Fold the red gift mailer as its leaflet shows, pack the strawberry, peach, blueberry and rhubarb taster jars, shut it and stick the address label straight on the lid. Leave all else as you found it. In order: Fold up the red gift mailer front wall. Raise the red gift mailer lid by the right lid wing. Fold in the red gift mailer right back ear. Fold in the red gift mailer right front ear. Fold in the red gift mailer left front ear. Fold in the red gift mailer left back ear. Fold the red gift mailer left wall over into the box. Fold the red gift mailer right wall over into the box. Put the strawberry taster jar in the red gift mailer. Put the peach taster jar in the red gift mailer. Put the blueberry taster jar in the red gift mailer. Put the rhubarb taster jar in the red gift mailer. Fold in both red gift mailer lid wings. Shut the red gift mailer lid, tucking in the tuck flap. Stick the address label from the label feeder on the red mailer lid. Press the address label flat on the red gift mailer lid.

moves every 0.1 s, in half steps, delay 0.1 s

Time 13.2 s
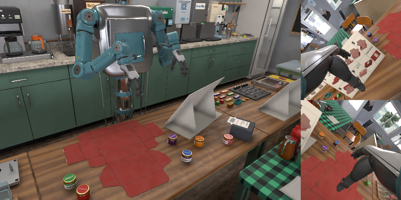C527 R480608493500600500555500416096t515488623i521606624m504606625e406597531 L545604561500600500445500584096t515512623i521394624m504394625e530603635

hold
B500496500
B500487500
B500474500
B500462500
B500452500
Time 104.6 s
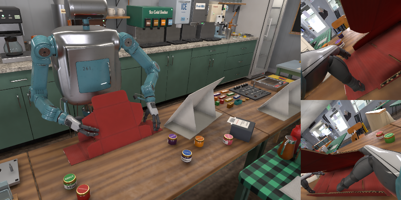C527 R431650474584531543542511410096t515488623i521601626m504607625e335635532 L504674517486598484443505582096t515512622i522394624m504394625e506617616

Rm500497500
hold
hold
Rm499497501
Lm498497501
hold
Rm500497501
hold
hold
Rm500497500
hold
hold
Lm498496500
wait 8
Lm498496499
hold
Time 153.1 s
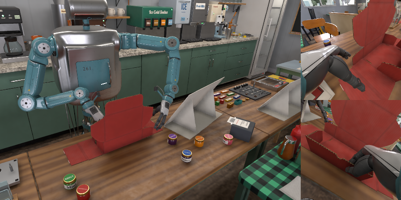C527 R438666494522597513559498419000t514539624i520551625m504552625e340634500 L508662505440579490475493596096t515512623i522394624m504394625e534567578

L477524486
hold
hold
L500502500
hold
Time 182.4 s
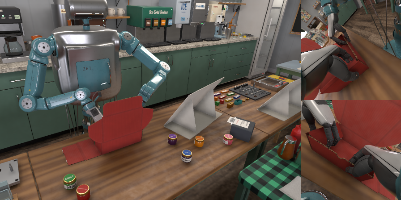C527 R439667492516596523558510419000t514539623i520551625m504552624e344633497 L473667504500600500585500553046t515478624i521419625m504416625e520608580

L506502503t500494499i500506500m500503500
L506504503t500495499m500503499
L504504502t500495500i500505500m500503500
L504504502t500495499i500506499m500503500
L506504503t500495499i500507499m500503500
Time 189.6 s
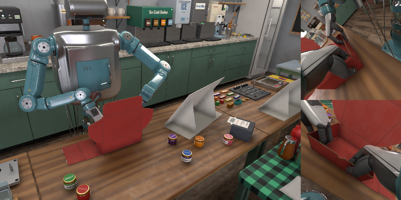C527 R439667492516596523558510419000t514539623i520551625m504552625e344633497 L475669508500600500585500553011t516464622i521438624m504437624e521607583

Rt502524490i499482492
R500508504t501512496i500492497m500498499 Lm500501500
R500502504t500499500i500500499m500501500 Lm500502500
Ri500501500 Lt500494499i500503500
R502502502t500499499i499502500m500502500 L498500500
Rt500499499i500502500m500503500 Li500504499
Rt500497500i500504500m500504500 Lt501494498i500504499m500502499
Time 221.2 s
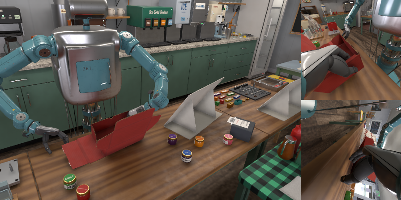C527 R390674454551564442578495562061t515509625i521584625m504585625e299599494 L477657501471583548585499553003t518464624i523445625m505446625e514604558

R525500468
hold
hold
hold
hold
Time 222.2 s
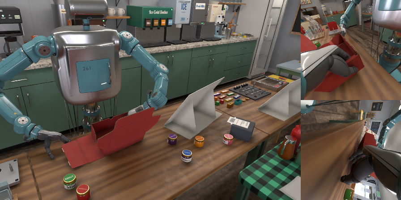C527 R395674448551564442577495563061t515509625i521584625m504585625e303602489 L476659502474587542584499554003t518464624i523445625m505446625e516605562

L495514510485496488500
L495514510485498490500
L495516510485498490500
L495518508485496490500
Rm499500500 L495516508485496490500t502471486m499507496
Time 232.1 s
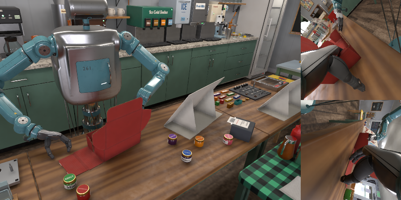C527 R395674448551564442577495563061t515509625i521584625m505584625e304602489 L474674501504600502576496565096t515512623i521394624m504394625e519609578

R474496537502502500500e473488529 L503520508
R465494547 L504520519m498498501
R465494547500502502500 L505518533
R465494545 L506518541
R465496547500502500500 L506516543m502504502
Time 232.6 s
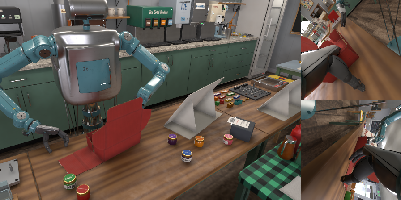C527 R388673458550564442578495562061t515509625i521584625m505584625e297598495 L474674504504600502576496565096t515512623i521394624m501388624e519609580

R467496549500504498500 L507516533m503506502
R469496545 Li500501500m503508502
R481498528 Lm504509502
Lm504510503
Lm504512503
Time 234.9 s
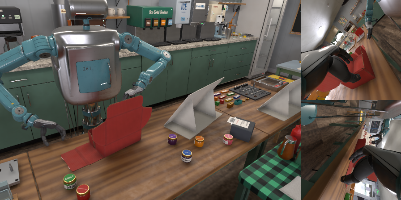C527 R381672468549564441579494561061t515509625i521584625m505584625e292594507 L470645517484590459556542571050t515485625i521420626m504420625e523596615

Lt500496500m500501500
Lt500488498i500507499m500503499
Lt500499500i500502500m500501500
L500500500i500499500
L496496498498500502500
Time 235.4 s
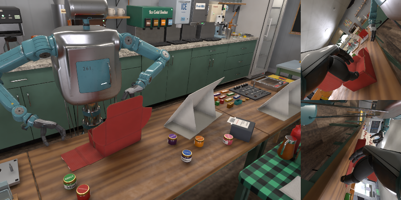C527 R381672468549564441579494561061t515509625i521584625m505584625e292594507 L469644518483587455553547570036t515478624i521428625m504424625e522596618

L487486493493502507500
L475474485487502513500
L466460476480500520500e491522493
L461444470475498528500e487530491
L462430464470496533500
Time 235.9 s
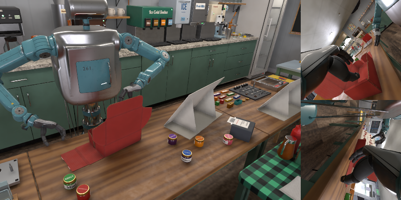C527 R381672468549564441579494561061t515509625i521584625m505584625e292594507 L464639514475581447549557566042t515482625i521425625m504424625e521598617

L468418458466490537500e486534482
L480410456464482540500e480540482
L497410453465472543500e478542480
L515418451471464545500e476544475
L533434451479456544500e473546473
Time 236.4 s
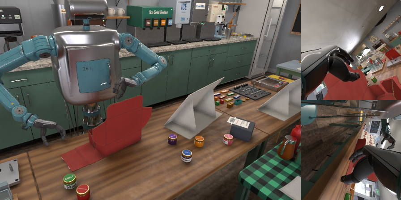C527 R381672468549564441579494561061t515509625i521584625m505584625e292594507 L457616503461551423517586548042t515482625i521425625m504424625e517607613

L545458454492450541500
L553486459506448541500
L552518465520450538500
L541548474533454532500
L524570484545462527500
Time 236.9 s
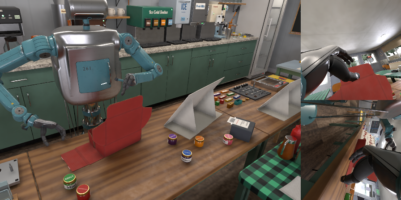C527 R381672468549564441579494560061t515509625i521584625m505584625e292594506 L470608491482538409465584542042t515482625i521425625m504424625e509619606

L502584496554472524500e461536470
L481590508558482520500
L464590518561494516500e461530474
L453580525557504512500
L447568531553510510500e470520477
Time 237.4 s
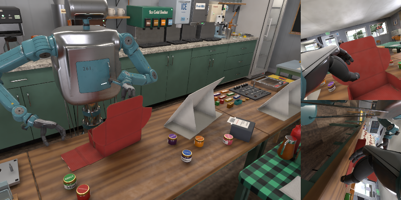C527 R381672468549564441579495561061t515509625i521584625m505584625e292594506 L469630492489573433441549564042t515482625i521425625m504424625e500627598

L448554533546514507500
L452542531538516506500e478514484
L463528526528514505500
L474516519518510504500
L487508509510506501500
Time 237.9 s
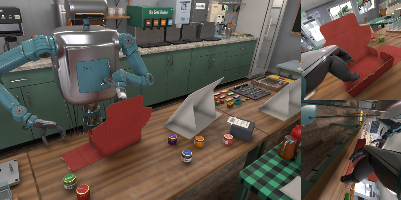C527 R381672468549564441579494561061t515509625i521584625m505584625e292594507 L456644501479592466447518583042t515482625i521425625m504424625e493631594

hold
hold
hold
L494518497504490498500
L488538495510484499500
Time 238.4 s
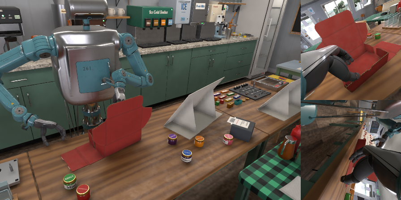C527 R381672468549564441579494561061t515509625i521584625m505584625e292594506 L455645502477593471449514585042t515482625i521425625m504424625e493631593

L485550492512480497500
L487550493512480497500
L490550497510486499500
L496548498506492501500
L498550498504494500500
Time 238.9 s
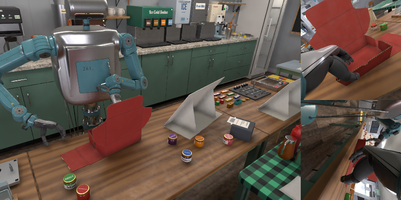C527 R381672468549564441579494560061t515509625i521584625m505584625e292594506 L452657501483596477437507578042t515482625i521425625m504424625e483636590

L498548500502494498500
L498530500
hold
hold
Lt500497500i500503500m500503500
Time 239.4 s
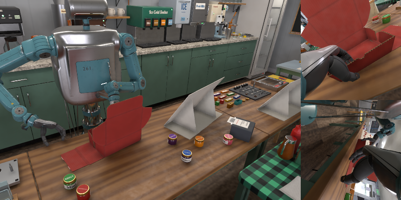C527 R381672468549564441579495561061t515509625i521584625m505584625e292594506 L452666501484596478434506575042t515482625i521425625m504424625e480636592

Lt500495500i500505500m500505500
Lt500495500i500505500m500505500
Lt500495500i500505500m500505500
Lt500495500i500505500m500505500
Lt500495500i500505500m500505500
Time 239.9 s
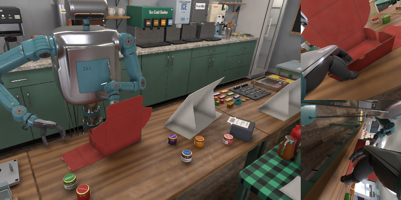C527 R381672468549564441579494561061t515509625i521584625m505584625e292594507 L452666501484596478434506575030t515476625i521431625m504431625e480636592

Lt500495500i500505500m500505500
Lt500495500i500505500m500505500
Lt500495500i500505500m500505500
Lt499495500i500505500m500505500
Lt499495500i500505500m500505500
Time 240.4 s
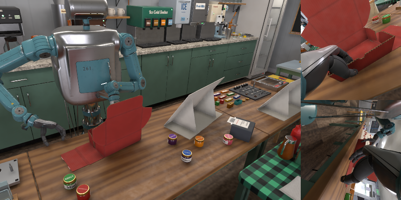C527 R381672468549564441579494561061t515509625i521584625m505584625e292594507 L452666501484596478434506575014t516468625i521439626m504439625e480636592

Lt500495500i500506500m500505500
Lt500495500i500506500m500505500
Lt500494500i500506500m500505500
Lt500494500i500505500m500505500
Lt501494498i500504498m500501499
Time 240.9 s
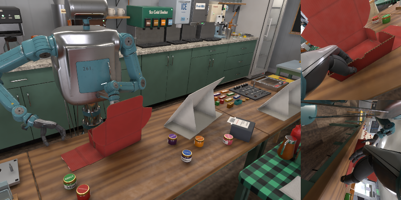C527 R381672468549564441579494561061t515509625i521584625m505584625e292594507 L452666501484596478434506575001t515462625i521447626m504446626e480636592

L500502500t502483493i499511495m500504497
Lt503473487i498517491m501508495
Lt503471486i498519490m501509495
Li497520490m501510495
L502496498504500502500t503472486
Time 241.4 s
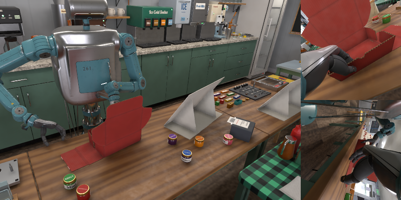C527 R381672468549564441579494561061t515509625i521584625m505584625e292594507 L452666501484596478434506575000t516460624i522448625m505447625e480636592

L506486497507502507500
L509480495509504509500
L511480495511504509500
L513480493511504509500
L513478493511504509500
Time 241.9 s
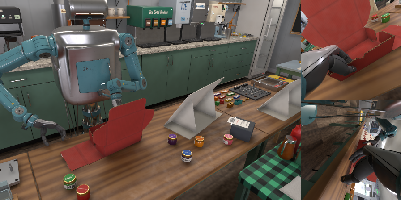C527 R381672468549564441579494561061t515509625i521584625m505584625e292594507 L453663500478596486436496577000t515459624i521448625m505447625e482636589

L513478493511506509500
L513480493511506509500e519490472
L513480491511504509500
L513480491511504507500
L513480489511504507500
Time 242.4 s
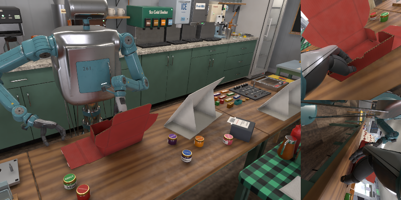C527 R381672468549564441579495561061t515509625i521584625m505584625e292594507 L456657499470595496440484578000t515459624i521448625m505447625e486634582

L511480489511504509500
L513480489511502509500
L511482487513500509500
L507486489509500507500
L505492494
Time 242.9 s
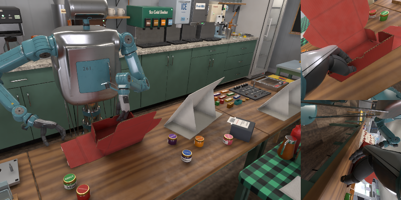C527 R381672468549564441579494560061t515509625i521584625m505584625e292594507 L459652496462592507443471577000t515459624i521448625m505447625e488632574

hold
hold
hold
R512502481496500498500
R524506462494500495500
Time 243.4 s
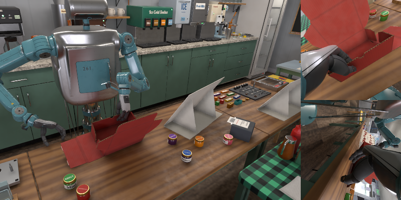C527 R381672467549564441579495561061t515509625i521584625m505584625e292594507 L459651496462592508444470577000t515459624i521448625m505447625e488632573

R531506453492500495500
R531506453492500495500
R531508453494500495500
R533508453496500496500
R533504455
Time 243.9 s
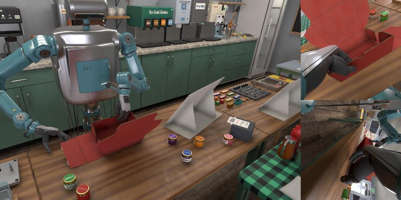C527 R389674455552558437579495561061t515509625i521584625m505584625e297602502 L459651496462592508444470577000t515459624i521448625m505447625e488632573

R528500459498500500500
R517498474
hold
R500500500
hold
hold
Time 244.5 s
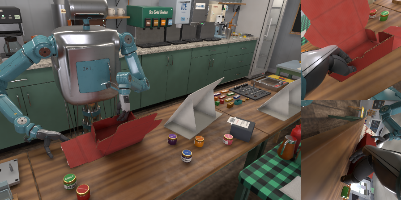C527 R394674448552557437579495561061t515509625i521584625m505584625e302605496 L459651496462592508444470577000t515459624i520448625m505447625e488632573

L495508506496500496500
L491516511491502493500
L490520515487502491500
L490520515487502491500
Rm499500500 L491522513487500491500
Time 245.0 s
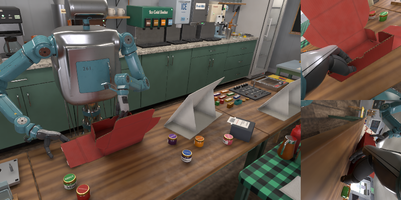C527 R394674448553557437579495561061t515509625i521584625m505584625e302605496 L458655498467594501443478579000t515459624i520448625m505447625e488633577

L491522513489500491500
L493522511487500491500
L493524509487500491500
L493526509489500491500
L491526509489500491500
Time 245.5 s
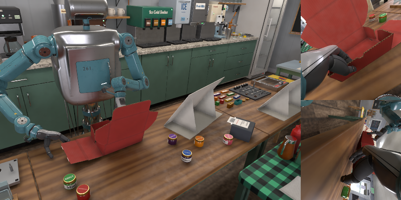C527 R394674448552557437579495561061t515509625i521584625m504584625e302605496 L456660500475596490442493581000t515459624i520448625m505447625e486634587

L491526509487500491500
Rm500501500 L491526509487500491500
L493524507490500495500
L497524506496502498500
L500518504
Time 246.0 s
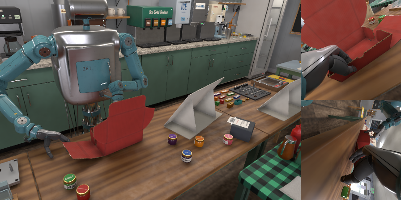C527 R394674448552557437579495561061t515509625i521584625m504585625e302605496 L454666502481596480441505581000t516459624i520448625m505448625e484635594

L500514504502500498500
hold
L500512504502500500500
hold
hold
